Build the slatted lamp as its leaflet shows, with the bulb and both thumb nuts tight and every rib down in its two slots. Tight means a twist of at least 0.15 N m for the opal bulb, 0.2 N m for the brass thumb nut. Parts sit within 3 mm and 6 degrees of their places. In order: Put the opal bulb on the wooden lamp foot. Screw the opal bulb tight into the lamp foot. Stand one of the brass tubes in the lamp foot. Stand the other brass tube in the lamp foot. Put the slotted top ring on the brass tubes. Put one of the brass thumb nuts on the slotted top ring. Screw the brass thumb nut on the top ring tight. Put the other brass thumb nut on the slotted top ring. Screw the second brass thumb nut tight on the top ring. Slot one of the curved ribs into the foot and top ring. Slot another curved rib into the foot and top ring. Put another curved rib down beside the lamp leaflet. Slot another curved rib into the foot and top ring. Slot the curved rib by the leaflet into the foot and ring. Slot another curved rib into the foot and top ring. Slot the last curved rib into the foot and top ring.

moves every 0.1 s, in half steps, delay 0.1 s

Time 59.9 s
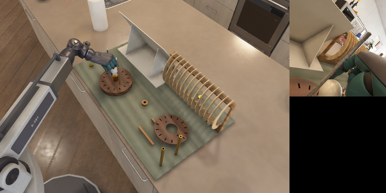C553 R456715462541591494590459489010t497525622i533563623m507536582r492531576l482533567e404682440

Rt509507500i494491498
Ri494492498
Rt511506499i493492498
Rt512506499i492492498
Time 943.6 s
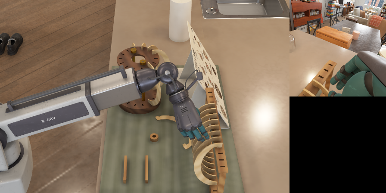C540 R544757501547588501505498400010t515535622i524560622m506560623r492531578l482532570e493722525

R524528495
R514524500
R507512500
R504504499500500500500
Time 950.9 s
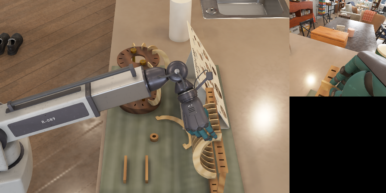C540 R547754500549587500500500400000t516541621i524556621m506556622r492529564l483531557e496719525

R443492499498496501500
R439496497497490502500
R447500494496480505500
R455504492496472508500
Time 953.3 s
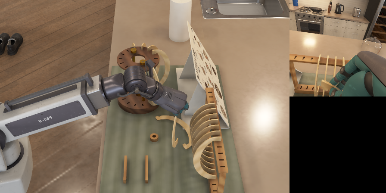C540 R524755539513588546597499475000t516541621i524556621m506556622r492529564l483531557e466721517

R507496569502464499500
R509496567503466500500
R509496567501466502500
R509496567501466502500
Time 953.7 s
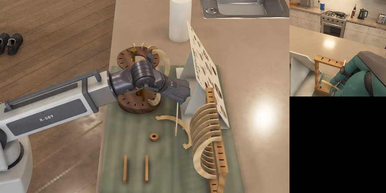C540 R525754555499588548600499504000t516541621i524556621m506556622r492529564l483531557e473720523

R507496566500466500500
R505498565501464502500
R505498563501464502500
R506498564501464502500
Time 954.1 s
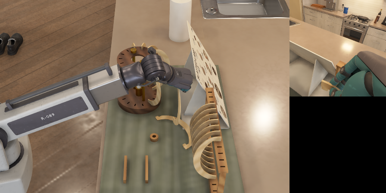C540 R525753567488588546597499526000t516541621i524556621m506556622r492529564l483531557e481719529

R505496563501466502500
R504494561501466502500
R504494561501466502500
R505494563501466502500
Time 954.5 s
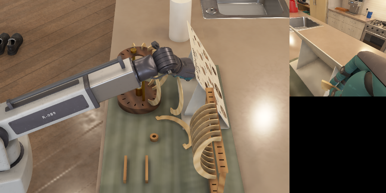C540 R525752580477588542587500549000t516541621i524556621m506556622r492529564l483531557e491717537

R504494561501464502500
R502496558501464502500
R499496554500466500500
R498498553500466500500
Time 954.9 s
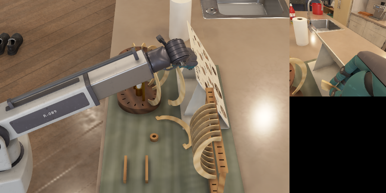C540 R525751592466588535572500569000t516541621i524556621m506556622r492529564l483531557e501716546

R498498553501466502500
R498500553501466502500
R495500552501466502500
R494500546503468500500
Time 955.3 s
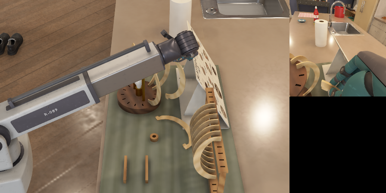C540 R524751603458587525552501585000t516541621i524556621m506556622r492529564l483531557e510715557

R495500528503480500500
R500500510
hold
hold
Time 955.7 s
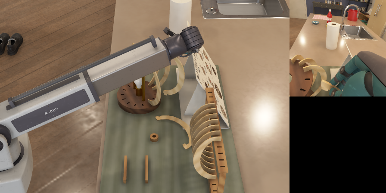C540 R523751607456587522544500590000t516541621i524556621m506556622r492529564l483531557e513716561

hold
hold
hold
R502500496
hold
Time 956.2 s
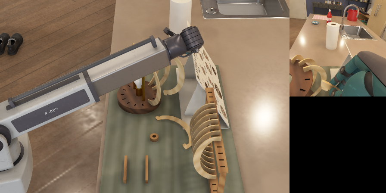C540 R523751607456587522545500589000t516541621i524556621m506556622r492529564l483531557e513716561

Rt501511495
hold
hold
R496500518500486500500
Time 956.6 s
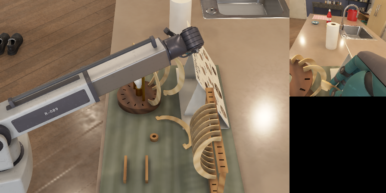C540 R523751607456587522545500589000t516541621i524556621m506556622r492529564l483531557e513716561

R491502539500472500500
R489506550500464500500
R487510551502464499500
R483518552500466497500
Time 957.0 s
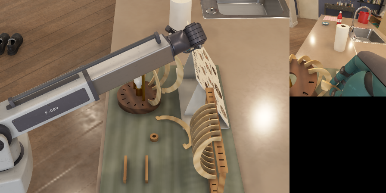C540 R521752614453587513527500596000t516541621i524556621m506556622r492529564l483531557e519717572

R479524549500468497500
R477530541500472497500
R478530528502476499500
R476526515502486499500
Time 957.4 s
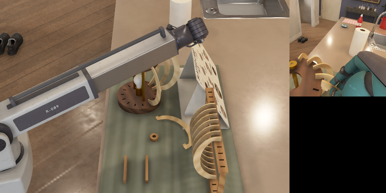C540 R516758624453588503505499600000t516541621i524556621m506556622r492529564l483531557e520721584

R478520503
R482512498
R489506498500500500500
R496504498
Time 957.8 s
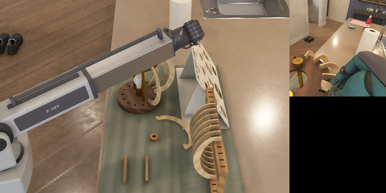C540 R512762625453588501500499600000t516541621i524556621m506556622r492529564l483531557e517724585

hold
hold
R500498497
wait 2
Rm500494497
hold
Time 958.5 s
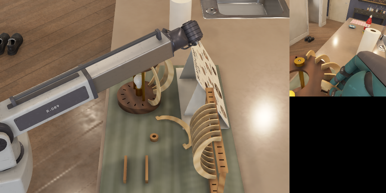C540 R511762625453588501500499600000t516541621i524556621m506556622r492529564l483531557e516724585

hold
R502500496502500499500
R503500493504500499500
R501502492506500498500
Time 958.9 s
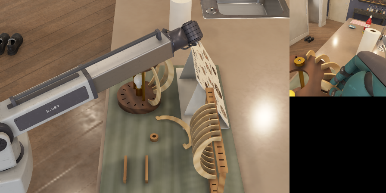C540 R512762625454589502500498600000t516541621i524556621m506555622r492529564l483531557e516725585

hold
hold
R502500496502500499500
hold
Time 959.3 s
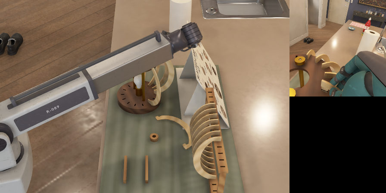C540 R512763625455589504500496600000t516541621i524556621m506555622r492529564l483531557e516725583

hold
R502498499
hold
hold
hold
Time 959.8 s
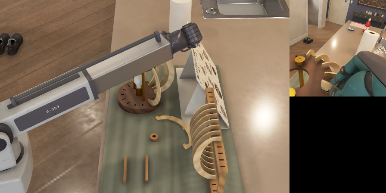C540 R512763625455589504500495600000t516541621i524556621m506555622r492529564l483531557e516725583

R500500497501500502500
hold
hold
R502500499
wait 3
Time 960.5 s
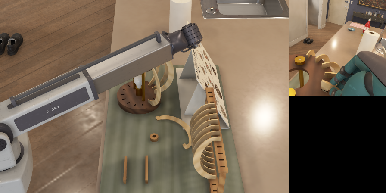C540 R511763625454589505500495600000t516541621i524556621m506555622r492529564l483531557e516726583

hold
R503502498
R503504498
R503504498
R502504499
R502504499
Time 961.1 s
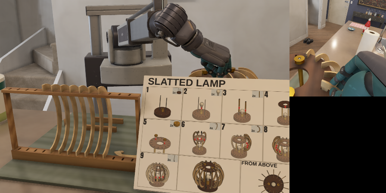C519 R549561487516589543597495475000t516541621i524556621m507555622r492529564l483531557e508524493

R496504499
R496504499
hold
R498504499
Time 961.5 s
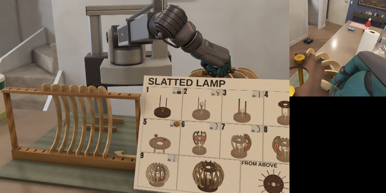C519 R549562488516589543597495475000t516541621i524556621m507555622r492529564l483531557e508525494

R498504499
R498504499
hold
hold
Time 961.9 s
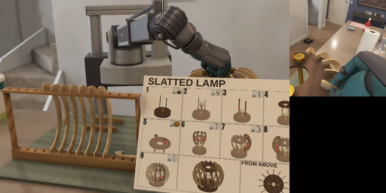C519 R549563487516589543597495475000t516541621i524556621m507555622r492529564l483531557e508526494

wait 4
Rt501506498i499498500m500497499r500500499
Rt500501500i500501500m500501500r500500499l499500500
Rt500499500r499500500l499500500
Rr499500500l501500500
Rt500499499i500501500m500501499r500501500l501500500
Rt500499500m500501500r501500500
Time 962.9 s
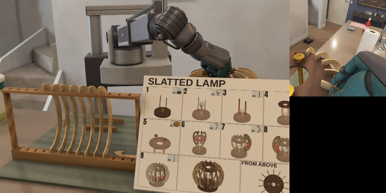C519 R549563487516589543597495475003t516539621i524557622m507557622r491529564l482531556e508526494

Rt500496500i500504501m500504500
Rm500503500
Ri500504500r499500503l500499504
Rt500498500m500502500r499501507l500500504
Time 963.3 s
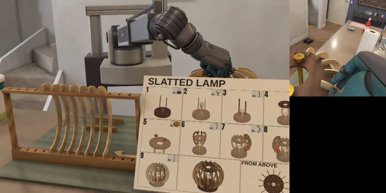C519 R549563487516589543597495475010t516536621i524561623m507560622r492529565l483531556e508526493

Rt499498501m500501501r499501505l500501507
Rm500501501l500501505
Rr500501507l500501508
Rr500500506l500501507
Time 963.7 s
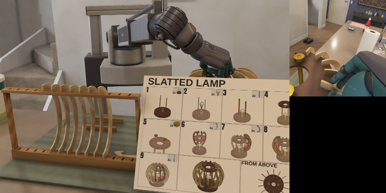C519 R549563487516589543597495475013t515534622i524562623m507562623r491530571l482531563e508526493

hold
R497496497r500501502
R497486497l500501502
R495472493502502501500
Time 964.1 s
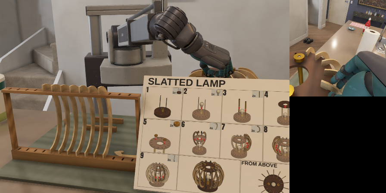C519 R549562487516589543597495475014t515533622i524562623m507562623r491531578l482532569e508525493

R491458489503506503500
R476454488505514507500l500500501
R461464490507524514500
R451472495509530518500
